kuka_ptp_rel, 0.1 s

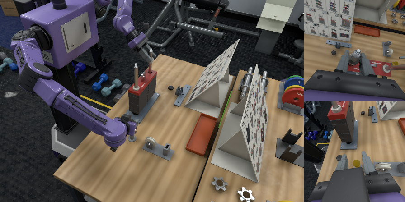R joints 101 40 43 57 26 -93 -87, 581 -238 871, -15 81 -57, 98 18 0, 42. L joints 148 18 46 123 -88 -59 -58, 521 63 1012, 73 1 -68, 0 -100 0, 31. Torso joints 689. Base. Camera 923 -804 1631, -29 66 -69, 90 44 5

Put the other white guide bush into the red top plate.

L: PTP_REL {A1 -0.92, A2 -0.80, A3 -0.56, A4 0.21, A5 -1.85, A6 0.23, A7 1.94}
L: GRIP(0.5)
